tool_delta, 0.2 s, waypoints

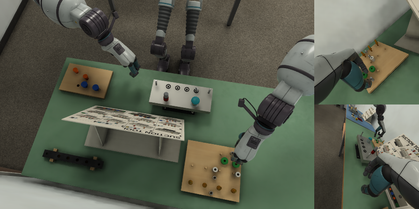R -157 872 515, 0 100 0, 73 0 -68, 32, tips 21 32 153, 34 84 155, 9 85 154. L 285 893 139, 0 100 0, 42 0 91, 11, tips 21 -35 153, 24 -80 155, 9 -54 93. Base. Camera 1772, -3 93 36, 100 3 0

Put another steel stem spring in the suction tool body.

R500500500500500500501t500500500i500500500 L500497509501500500499t500500500i500500500m500500499
